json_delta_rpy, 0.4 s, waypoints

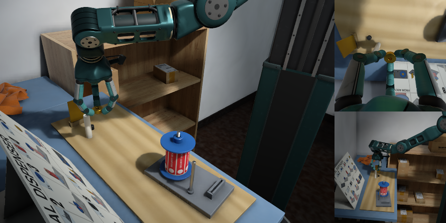R 434 -409 987, 0 0 -100, 62 79 0, 24, tips 0 -21 152, 17 10 151, -18 10 151. Camera 827 84 1344, -72 -48 -51, -57 82 4

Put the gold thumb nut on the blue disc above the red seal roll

{"arm": {"position": {"x": -4.2, "y": 30.8, "z": 32.8}, "rotation": {"roll": 0.0, "pitch": 0.0, "yaw": 11.3}, "grip": 0.06, "thumb": {"thumb_x": 0.0, "thumb_y": 12.1, "thumb_z": -5.5}, "index": {"index_x": -16.3, "index_y": -9.0, "index_z": -8.3}, "middle": {"middle_x": 14.9, "middle_y": -8.9, "middle_z": -7.6}}}
